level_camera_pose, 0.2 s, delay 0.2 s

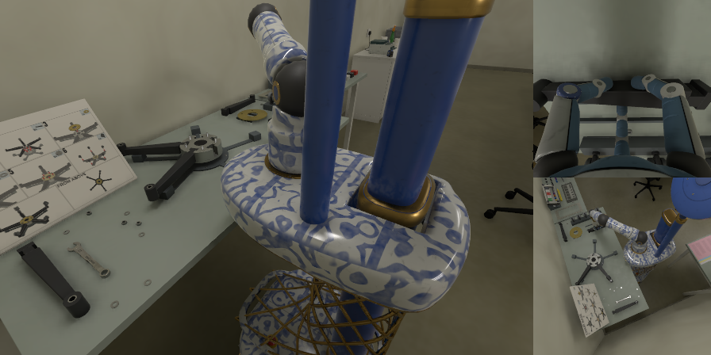R 97 489 1122, 1 100 0, -41 0 91, 36, tips 0 -24 146, 22 11 146, -26 15 146. Base. Camera 1296, -2 56 83, 100 3 0
R524622530501600500459500591036t500500500i500500500m500500500 B500500500

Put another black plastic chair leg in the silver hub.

R522608529501600500453501588021t500505498i492500497m512492495
